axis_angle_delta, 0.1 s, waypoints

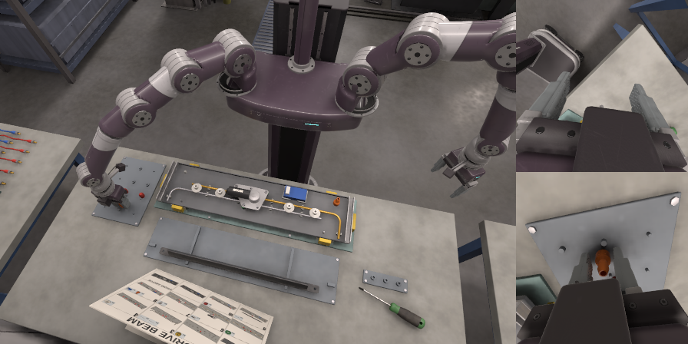R 432 -563 18, -1 0 -100, -1 -100 0, 34. L 168 529 162, -1 -1 -100, 84 54 -1, 90. Base. Camera 745 62 1015, -48 -14 -87, -23 97 -2

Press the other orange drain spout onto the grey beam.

right position: 0.0 0.0 -0.1; rotation: -0.51 0.10 0.86 0.5
left position: 0.0 0.0 0.0; rotation: -0.03 -0.17 -0.98 0.3
base: 0.0 0.0 0.0
